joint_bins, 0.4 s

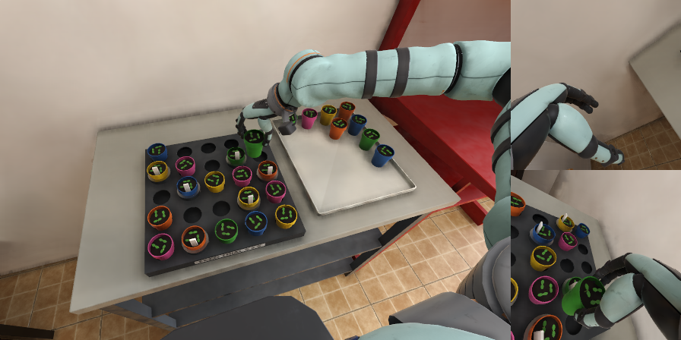R joints 83 71 -82 114 90 -50 38, 487 -154 159, 0 0 -100, 74 68 0, 43, tips 13 12 104, 18 68 105, 3 68 105. L joints 40 94 -19 128 100 -97 94, 428 349 262, 0 0 -100, -97 -26 0, 68, tips 13 1 105, 18 -80 106, 3 -80 106. Torso joints 294. Base. Head -18 48. Camera 106 -24 555, 58 -21 -79, -31 -95 2

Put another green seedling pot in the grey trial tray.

142 78 127 120 103 104 189 90 128 128 128 128 128 128 128 128 128 128 128 128 128 128 128 128 218 128 128 128 128 128 128 128 128 128 128 128 128 128 128 128
